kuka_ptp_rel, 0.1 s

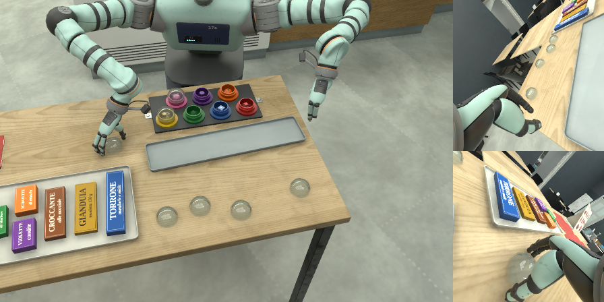R joints 125 71 -102 105 -140 95 -104, 637 -256 816, 0 0 -100, 77 -64 0, 72, tips 13 -3 105, 18 82 105, 3 82 105. L joints 135 100 -100 105 118 -69 38, 596 338 933, 0 0 -100, -97 26 0, 8, tips 13 -25 105, 13 -54 106, 5 -37 62. Torso joints 73. Base. Camera 1514 69 1822, -65 2 -76, -1 100 3

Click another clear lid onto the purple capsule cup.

R: GRIP(69.0)
R: SET_thumb({thumb_x -0.1, thumb_y 2.0, thumb_z 0.0})
R: SET_index({index_x 0.1, index_y -3.4, index_z 0.0})
R: SET_middle({middle_x -0.1, middle_y -2.5, middle_z 0.1})
L: GRIP(8.5)
